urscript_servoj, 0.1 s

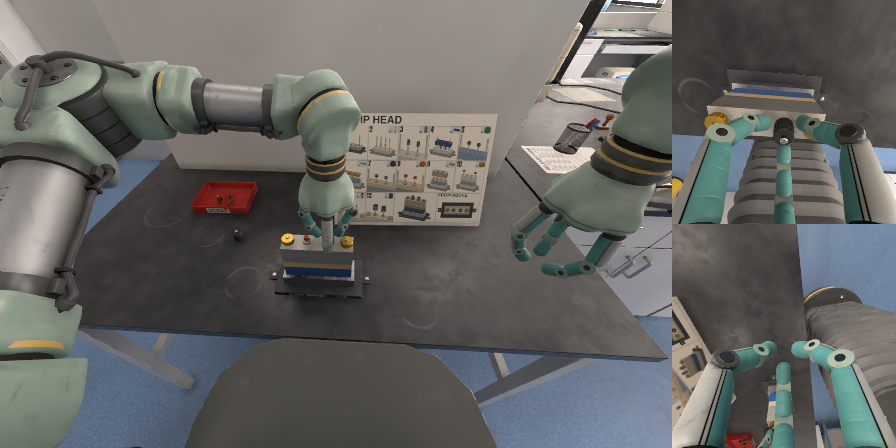R joints 111 62 -81 128 -114 133 60, 346 -290 1039, 0 0 -100, -77 64 0, 21, tips 0 -18 147, 16 10 146, -16 9 147. L joints 108 20 -96 108 -106 103 -1, 427 36 974, 0 0 -100, 56 -83 0, 33, tips 0 24 147, 22 -12 147, -21 -13 146. Torso joints 295. Base. Head 3 45. Camera 107 3 1332, 70 4 -71, 5 -100 0
servoj([1.9372, 1.0890, -1.4215, 2.2270, -1.9929, 2.3168, 1.0547]) # right
rq_move(218) # right
set_thumb([0.000, -0.018, 0.147]) # right
set_index([0.016, 0.010, 0.146]) # right
set_middle([-0.016, 0.009, 0.147]) # right
servoj([1.8858, 0.3454, -1.6697, 1.8836, -1.8515, 1.8009, -0.0228]) # left
rq_move(196) # left
set_thumb([0.000, 0.024, 0.147]) # left
set_index([0.022, -0.012, 0.147]) # left
set_middle([-0.021, -0.013, 0.146]) # left
set_torso([0.295])
set_base([0.000, 0.000, 0.0000])
set_head([0.0527, 0.7855])

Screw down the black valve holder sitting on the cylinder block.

set_middle([-0.016, 0.008, 0.146]) # right
servoj([1.8880, 0.3444, -1.6733, 1.8823, -1.8481, 1.7981, -0.0578]) # left
rq_move(214) # left
set_thumb([0.000, 0.019, 0.147]) # left
set_index([0.017, -0.010, 0.147]) # left
set_middle([-0.017, -0.010, 0.146]) # left
set_base([0.000, 0.000, -0.0001])
